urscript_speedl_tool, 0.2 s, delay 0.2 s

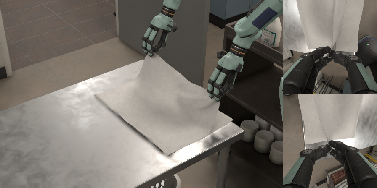R 41 1053 1867, -38 89 -27, -72 -47 -51, 0, tips 0 -7 177, 15 5 179, -15 9 178. L 292 1051 1514, -38 89 -27, 72 46 51, 0, tips 0 9 177, 15 -6 179, -15 -2 178. Camera 1191, 0 57 82, 100 0 0

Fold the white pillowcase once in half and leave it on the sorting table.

speedl(in_tool([0.015, 0.178, -0.101, 0.25, -0.05, -0.03]), a=5) # right
rq_move(254) # right
set_thumb([0.000, 0.000, 0.000]) # right
set_index([0.000, 0.000, 0.000]) # right
set_middle([0.000, 0.000, 0.000]) # right
speedl(in_tool([-0.012, -0.191, -0.109, -0.28, -0.02, 0.01]), a=5) # left
rq_move(254) # left
set_thumb([0.000, 0.000, 0.000]) # left
set_index([0.000, 0.000, 0.000]) # left
set_middle([0.000, 0.000, 0.000]) # left
